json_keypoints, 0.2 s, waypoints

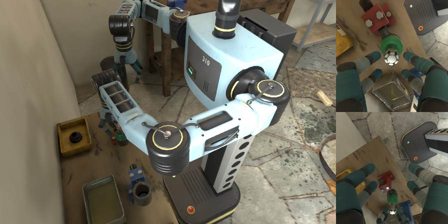R 309 -238 226, 0 1 -100, -87 50 1, 56, tips 19 -36 131, 19 36 131, -19 37 131, -19 -36 131. L 420 -42 154, 0 0 -100, -84 55 0, 37, tips 19 27 131, 19 -27 131, -19 -26 131, -19 26 131. Base. Camera 457 494 778, -28 -63 -72, -91 41 0
{"right": {"points": [309.4, -239.0, 345.8, 341.8, -257.1, 225.6, 276.1, -219.6, 226.0], "thumb": [18.7, -36.1, 131.4], "index": [18.6, 35.8, 130.6], "middle": [-18.6, 36.6, 131.0], "ring": [-18.6, -36.2, 131.1]}, "left": {"points": [420.7, -42.9, 274.1, 396.5, -26.8, 154.2, 444.1, -58.2, 154.0], "thumb": [18.9, 26.6, 130.5], "index": [18.6, -26.6, 131.0], "middle": [-18.6, -25.9, 130.8], "ring": [-18.6, 25.9, 130.6]}, "base": [0.0, 0.0, 0.000]}

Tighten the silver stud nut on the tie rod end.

{"right": {"points": [308.7, -237.4, 345.9, 341.9, -257.0, 226.0, 276.1, -218.9, 225.7], "thumb": [18.7, -36.0, 131.4], "index": [18.6, 36.2, 130.6], "middle": [-18.6, 36.2, 130.9], "ring": [-18.6, -35.9, 131.1]}, "left": {"points": [407.5, -40.7, 274.3, 379.0, -46.6, 154.5, 434.6, -34.5, 154.1], "thumb": [18.9, 27.3, 130.5], "index": [18.6, -26.8, 131.0], "middle": [-18.6, -26.2, 130.9], "ring": [-18.6, 26.2, 130.7]}, "base": [-0.1, 0.1, 0.000]}
